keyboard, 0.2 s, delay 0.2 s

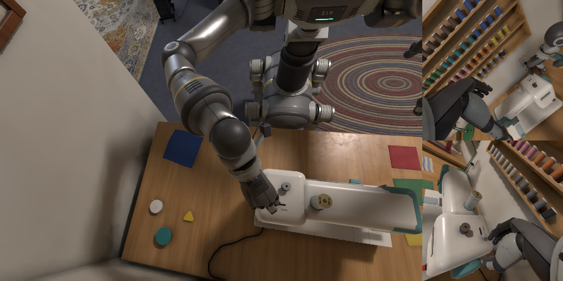R 40 520 69, 0 100 0, 52 0 -85, 31, tips 13 18 104, 20 61 105, 5 61 105, -8 35 51, -18 33 48. L 252 282 191, 0 100 0, 15 0 99, 81, tips 13 10 103, 18 -89 104, 3 -89 105, -11 -90 102, -24 -88 86. Camera 828, -15 91 38, 99 16 0

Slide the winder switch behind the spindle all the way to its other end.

R> d1 f6 s1 ring 0 0 1
